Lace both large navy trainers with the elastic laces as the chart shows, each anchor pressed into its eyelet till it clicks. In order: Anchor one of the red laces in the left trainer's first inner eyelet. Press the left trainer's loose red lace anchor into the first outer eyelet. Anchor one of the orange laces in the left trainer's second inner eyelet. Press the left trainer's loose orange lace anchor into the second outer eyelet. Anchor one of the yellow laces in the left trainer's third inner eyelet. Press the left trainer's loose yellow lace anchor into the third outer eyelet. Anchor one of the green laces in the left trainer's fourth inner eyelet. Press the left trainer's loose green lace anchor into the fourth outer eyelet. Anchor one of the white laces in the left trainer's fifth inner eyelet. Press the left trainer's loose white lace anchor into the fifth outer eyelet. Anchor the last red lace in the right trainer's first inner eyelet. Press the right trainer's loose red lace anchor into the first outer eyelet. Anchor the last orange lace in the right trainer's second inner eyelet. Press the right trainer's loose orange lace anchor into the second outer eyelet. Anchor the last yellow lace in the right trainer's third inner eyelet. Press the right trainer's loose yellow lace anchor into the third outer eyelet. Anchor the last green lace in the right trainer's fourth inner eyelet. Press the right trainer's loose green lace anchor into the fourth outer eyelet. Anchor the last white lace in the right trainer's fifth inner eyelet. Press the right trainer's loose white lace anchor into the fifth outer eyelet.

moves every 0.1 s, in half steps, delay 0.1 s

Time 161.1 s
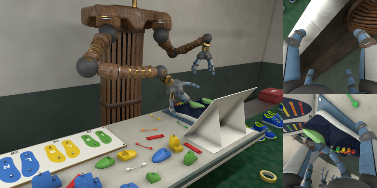C518 R576608564566569529458502591005t500488663i616500677m500512664r385500677e434549503 L639585703500600500421500438196t500610679i610500679m500390679r390500679e580555778

R496498498
R497498495t500505496m499493495
hold
R497502499t500504497i501500499m499494496r498500499
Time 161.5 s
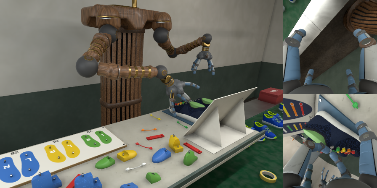C518 R576608563566569529458502591005t500488663i616500677m500512664r385500677e434548503 L639585703500600500421500438196t500610679i610500679m500390679r390500679e580555778

Ri503500498r496500498
R496504500i505500498r495500498
R497504502i505500498m499495496r495500498
R498504501i504500498m500495496r496500498
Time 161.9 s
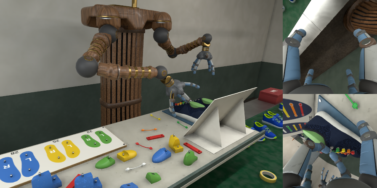C518 R576609563566569529458502591005t500488663i620500675m499512664r380500675e434548503 L639585703500600500421500438196t500610679i610500679m500390679r390500679e580555778

Ri503500498r497500498
Rt500503497r497500498
R496502500i503500498
R493504500r498500499
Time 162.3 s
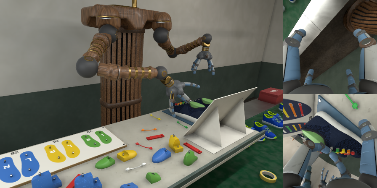C518 R576609564566569529458502591005t500488663i623500673m499512663r376500673e434549503 L639585703500600500421500438196t500610679i610500679m500390679r390500679e580555778

R491504501
R493502500
hold
hold
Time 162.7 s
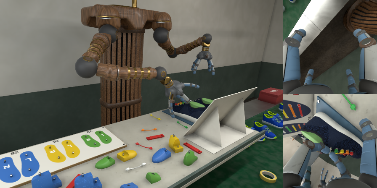C518 R575610563566569529458502591005t500488663i625500672m499512663r375500672e433549503 L639585703500600500421500438196t500610679i610500679m500390679r390500679e580555778

Rt500505497i502500499m501494496r498500499
Rt500509494m501487491
Rt500513489i499500500m501481484r501500500
Rt500514488i495500503m502479482r505500503
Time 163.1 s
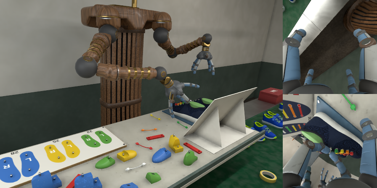C518 R575610563566569529458502591005t500488663i626500671m499512663r374500672e433549503 L639585703500600500421500438196t500610679i610500679m500390679r390500679e580555778

R497502502i493500504r507500504
R498504501i493500504r507500504
R499506503i494500503
R499508503r503500501
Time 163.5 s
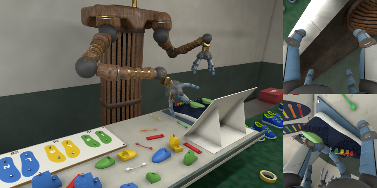C518 R575610563566569529458502591005t500488663i619500676m499512663r381500676e433549503 L639585703500600500421500438196t500610679i610500679m500390679r390500679e580555778

R501510502
R502510503r502500501
R502510503
hold
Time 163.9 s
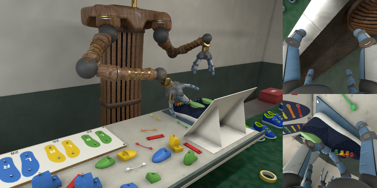C518 R576612564566569529458502591005t500488663i617500677m499512663r383500677e433550503 L639585703500600500421500438196t500610679i610500679m500390679r390500679e580555778

hold
R498498501500500500500
hold
hold
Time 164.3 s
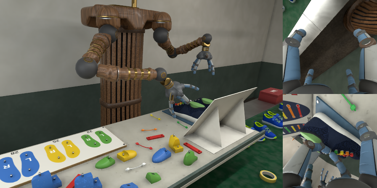C518 R576612564566569529458502591005t500488663i617500677m499512663r384500677e433550503 L639585703500600500421500438196t500610679i610500679m500390679r390500679e580555778

hold
R496498500
hold
hold
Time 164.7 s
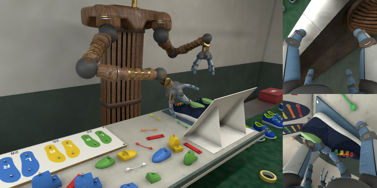C518 R576611564566569529458502591005t500488663i617500677m499512663r384500677e433550503 L639585703500600500421500438196t500610679i610500679m500390679r390500679e580555778

hold
R498500501m501479482r500500499
R499502503t500509492i508500496m501486488r491500495
R501504502t500500497i517500490m501497496r478500487
R501506502t500494500i523500486m501505500r478500487
Rt500493500i516500489m501507500r484500489
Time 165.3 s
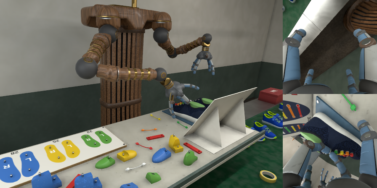C518 R576612564567569529458502591005t500488663i624500673m499512662r375500672e433550504 L639585703500600500421500438196t500610679i610500679m500390679r390500679e580555778

Ri513500490m501508502r488500490
Rt500498500i508500493
Rm501507504
R495498503m502507504
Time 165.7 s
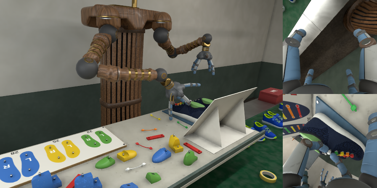C518 R576612563566569529458502591015t500481663i642500661m499515660r358500660e434551504 L639585703500600500421500438196t500610679i610500679m500390679r390500679e580555778

R495496503m502507505
R494490501m502507505
R492480498498500501500
R485472490500502504500m501504503
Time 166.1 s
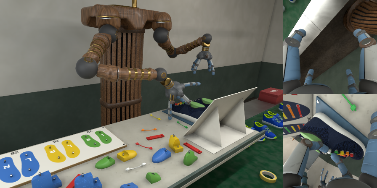C518 R576611564566569529458502591019t500481662i646500657m500520663r354500657e433550503 L639585703500600500421500438196t500610679i610500679m500390679r390500679e580555778

R470470469504512511500m500498499
R452472447509526518500m499496498
R438476428517538527500
R429480412522548536500m499497498
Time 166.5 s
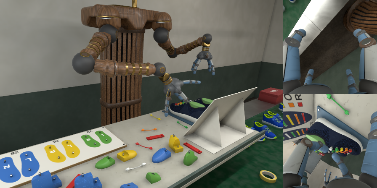C518 R570606557563574524468496595021t500481662i646500657m501521664r354500657e428544502 L639585703500600500421500438196t500610679i610500679m500390679r390500679e580555778

R425482407523552538500m500498499
R424484405523552538500
R424484405521552539500e469440495
R426482404520552537500e476436496
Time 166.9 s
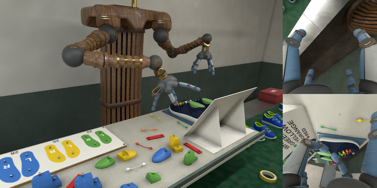C518 R554602537550585516508476597018t500481662i646500657m500518663r354500657e417534502 L639585703500600500421500438196t500610679i610500679m500390679r390500679e580555778

R424482405514552536500e477438497
R423482406509554534500e483438499
R423482406505556532500e484440500
R424482405501556529500e487440501
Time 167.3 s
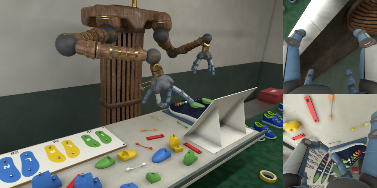C518 R539599519534593512547473584018t500481662i646500657m500518663r354500657e411521502 L639585703500600500421500438196t500610679i610500679m500390679r390500679e580555778

R423484404500556531500e496440500
R424486405500554531500e500444500
R429488410499552529500
R435498420498546524500
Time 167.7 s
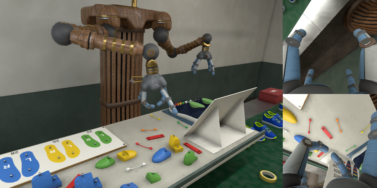C518 R520596496513599503585487552018t500481662i646500657m500518663r354500657e408509502 L639585703500600500421500438196t500610679i610500679m500390679r390500679e580556778

R451520441499530517500
R465544461497516511500e511510496
R478556476e511518496
R486562485498502501500
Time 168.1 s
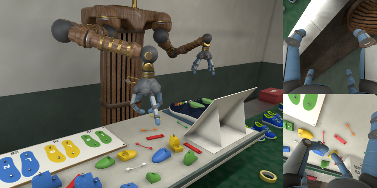C518 R509600482500600501596499529018t500481662i646500657m500518663r354500657e409507502 L639585703500600500421500438196t500610679i610500679m500390679r390500679e580556778

R489566490
R489564490
R488564491e504534500
R487562489
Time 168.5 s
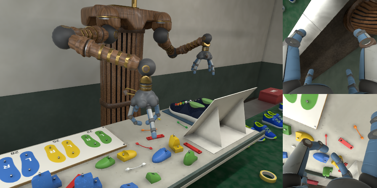C518 R507614479500600501596500529018t500481662i646500657m500518663r354500657e409516502 L639585703500600500421500438196t500610679i610500679m500390679r390500679e580556778

R487560489
R489556490
R491542493
R493524497
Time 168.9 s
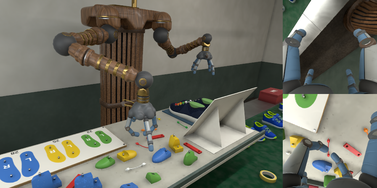C518 R505628476500600501596500529018t500481662i646500657m500518663r354500657e409523502 L639585703500600500421500438196t500610679i610500679m500390679r390500679e580556778

R496510500
hold
R498498501
hold
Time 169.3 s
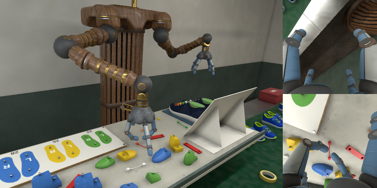C518 R504631476500600500596500529018t500481662i646500657m500518663r354500657e409526503 L639585703500600500421500438196t500610679i610500679m500390679r390500679e580555778

R498500501
R498504501e510498497
R497508499
R497508499500500500500
R497510499
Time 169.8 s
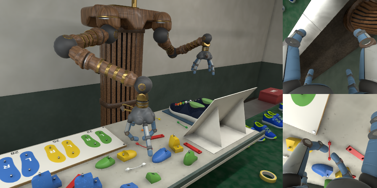C518 R504632476500600500596500529018t500481662i646500657m500518663r354500657e410525502 L639585703500600500421500438196t500610679i610500679m500390679r390500679e580556778

R497510499
R497510499
R498510501
R498510501
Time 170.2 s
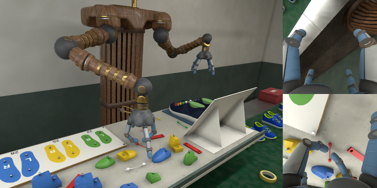C518 R504635475500600500596500529018t500481662i646500657m500518663r354500657e410527503 L639585703500600500421500438196t500610679i610500679m500390679r390500679e580556778

R497510499
R497510499
R498510501
R498508501
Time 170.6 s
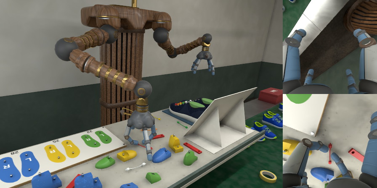C518 R504637475500600500596500529018t500481662i646500657m500518663r354500657e411529503 L639585703500600500421500438196t500610679i610500679m500390679r390500679e580556778

R498508501
R498506501
hold
hold
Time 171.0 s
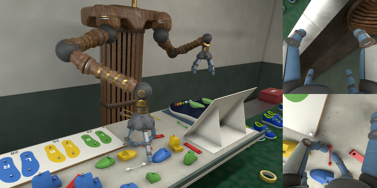C518 R504639475500600500596500529018t500481662i646500657m500518663r354500657e411530503 L639585703500600500421500438196t500610679i610500679m500390679r390500679e580556778

Rt500501500m500499500
Rt500505500m500495500
R498500504
Rt500505500m500495500
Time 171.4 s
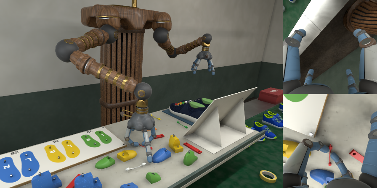C518 R504639475500600500596500529015t500483663i646500657m500517663r354500657e411530503 L639585703500600500421500438196t500610679i610500679m500390679r390500679e580556778

Rt500505500m500495500
Rt500505500m500495500
Rt500505500m500495500
Rt500504500m500494500
